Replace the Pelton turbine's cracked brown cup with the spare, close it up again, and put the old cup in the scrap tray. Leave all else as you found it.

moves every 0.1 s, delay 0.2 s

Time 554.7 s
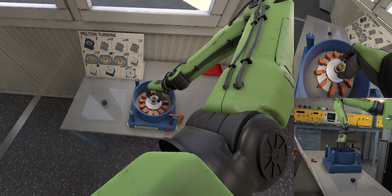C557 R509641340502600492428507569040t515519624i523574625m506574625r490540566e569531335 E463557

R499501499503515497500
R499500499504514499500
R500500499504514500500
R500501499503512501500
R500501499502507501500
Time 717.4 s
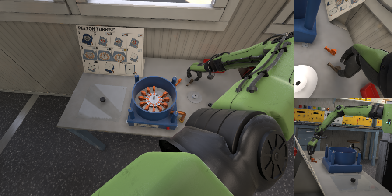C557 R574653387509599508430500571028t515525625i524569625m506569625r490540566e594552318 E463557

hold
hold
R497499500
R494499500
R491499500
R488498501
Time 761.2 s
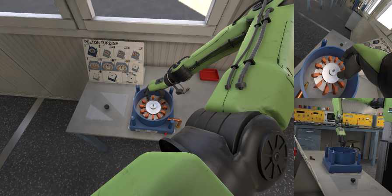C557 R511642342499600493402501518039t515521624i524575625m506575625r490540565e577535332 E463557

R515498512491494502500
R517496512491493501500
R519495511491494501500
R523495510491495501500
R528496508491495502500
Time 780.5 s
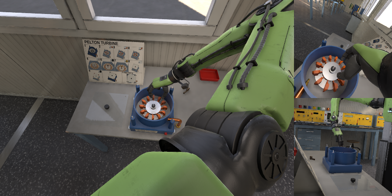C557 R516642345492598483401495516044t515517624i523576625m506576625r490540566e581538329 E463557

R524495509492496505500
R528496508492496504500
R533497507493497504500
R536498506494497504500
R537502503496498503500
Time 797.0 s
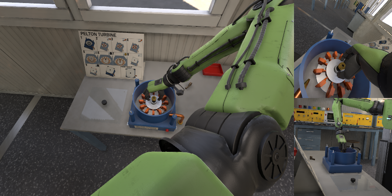C557 R509641340499600498400499508040t516519625i524574625m506573625r490540566e576534332 E463557

R499499499503484497500
R499499499503483497500
R499499499503482498500
R500499499503482498500
R500500499502483497500
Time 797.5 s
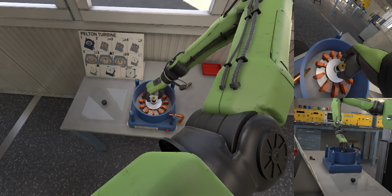C557 R510641339503600503402503481040t516519625i524574625m506573625r490540566e569530335 E463557

R500500500502483497500
R500500500501483498500
R500500500501484498500
R500500500500484498500
R500500500500485498500
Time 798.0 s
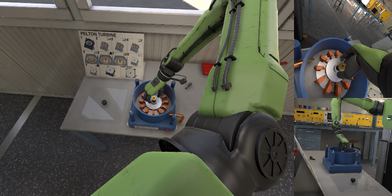C557 R510641339505600508415508449040t516519625i524574625m506573625r490540566e556525339 E463557

R500500500500486498500
R500500500500488499500
R500500500499492500500
hold
hold
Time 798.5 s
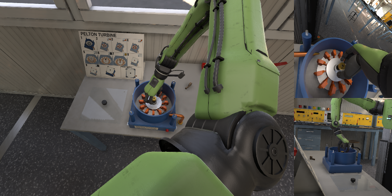C557 R510641339505599510430510429040t516519625i524574625m506573625r490540566e548524341 E463557

Rt499505500i500496500m500497500
Rt499506500m500496500
Ri500496500
Rt500505500i500496500m500496500
Rt500505500i500496500m500496500
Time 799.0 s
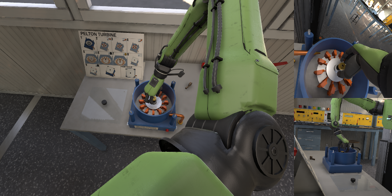C557 R510641340505599509431510428032t515524625i524571625m506570625r490540566e547524341 E463557

Rt500505500i500496500m500496500
Rt500505500i500496500m500496500
Rt500500499i500496500m500496500
R500500499500501500500i501500500m500496500
R500500499501505500500t501507498i500498499m500499499
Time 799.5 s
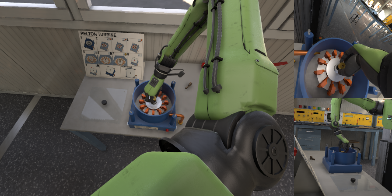C557 R510641340505599509431510428021t515529625i524565626m506565625r490540566e547524341 E463557

R500499500501510500500t502516496i499495498m500496498r500500498
R500499500500513501500t502519495i499493498m500495497r500500497
R500499500500514501500t502514497i499494499m500495498
R499499499500514501500t502515496i499493498m500494498r500500497
R499499499500515502500t502516496i498492498m500493498r500500497
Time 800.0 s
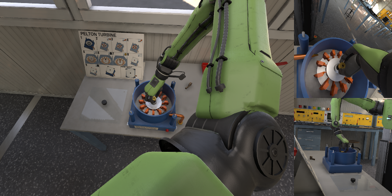C557 R510641339505599509420510441019t514531624i524565625m506565625r490540563e553525340 E463557

R499499499499515502500t502516495m500492497
R499499500499516502500t503519494i498491498r500501497
R499500500499516502500t503520493i499490497m500491496
R499500500498516503500r500501497
R499500500497516503500t503521493r500501498
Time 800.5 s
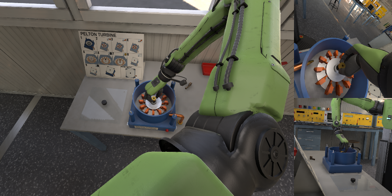C557 R510641339505600506406506466018t514531624i524564625m506564625r490541559e563528337 E463557

R499500500497517503500r500501498
R499500500497518502500
R499500500497518502500
R499501500497517502500
R499502500498517502500
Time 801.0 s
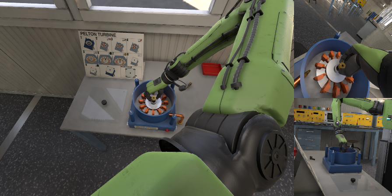C557 R509641340501600500400501496018t514531624i524564625m507564625r490542556e573532334 E463557

R499502499501518501500
R499502499503518499500
R499501499503518499500t505522492r500501500
R499500499501518499500
R500499500499518500500
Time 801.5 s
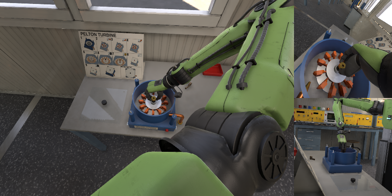C557 R509642340501600501404500529018t514530624i524563625m507563624r490543556e579536330 E463557

R500499500498517501500
R500499500496517501500
R500498501495517500500
R499498501496517498500
R498498500497517496500
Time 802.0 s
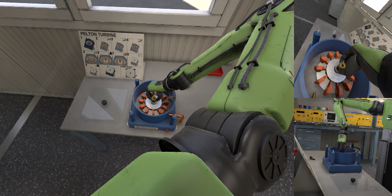C557 R509641340500600496418502557017t516531624i525564625m507563624r490543556e579537330 E463557

R498498500498516496500
R498499500499515496500
R498499500501515496500
R497499500502515497500
R498499500503515498500
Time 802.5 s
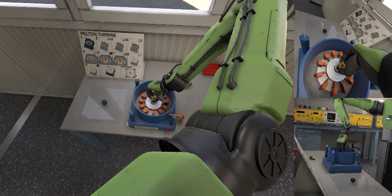C557 R509641340504600492438509578018t516531624i525564625m507563624r490543556e564529337 E463557

R498499499504514500500
R498500499504513501500
R499501500503512502500t502521493m499493497
R499501500502507501500
hold
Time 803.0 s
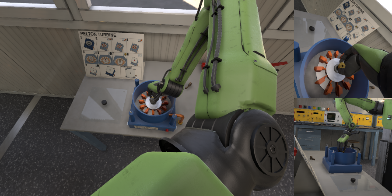C557 R509641340503600497460504592017t515531624i524563625m506563624r490543556e547528342 E463557

hold
Rt502516495i498493498m500495498
Rt501506499i499498500m500498500
Rt500499500i500501500m500501500
R499500501500500500500t500498500i501502500m500502500
Rt500497500i501503500m500504500
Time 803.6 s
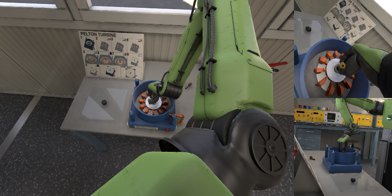C557 R509641340502600498462503592019t515530625i524564625m505563625r490543556e546528343 E463557

Rt501497500i500505500m500505500
Rt501491499i500508500m500508500r500498504
Ri499507500r500499505
Rt500495500m501504501r500499505
Rr500499505
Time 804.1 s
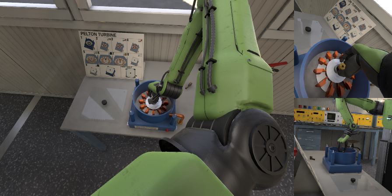C557 R509641341502600498462503592034t515522624i524571625m505571625r490542558e546528343 E463557

Rr500499505
R500500500499495499500r500499504
R500499500497490498500
R500499500497487498500
R500499500497487500500m500501500
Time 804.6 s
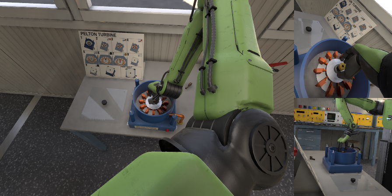C557 R509641340504600497458505590040t515519624i524574625m506574626r490540566e550528342 E463557

R500499500497486501500
R501500501497485502500
R502500500498485503500
R501500500500485504500
R501500499501484505500
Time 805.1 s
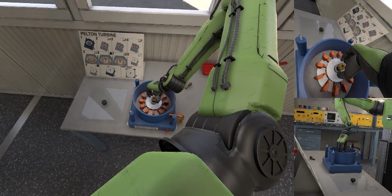C557 R509641340505600492436509576040t515519624i524574625m506574626r490540566e567530336 E463557

R500500499503483504500
R500500499504483503500
R500501499505483501500
R499501499504483500500
R499501499503483499500
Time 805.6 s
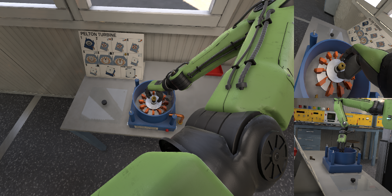C557 R509641340500600497416501554040t515519624i524574625m506575626r490540566e580537329 E463557

R499501500502483499500
R500502500500482500500
R500501501498482501500
R501499501497483501500
R500498500498483500500
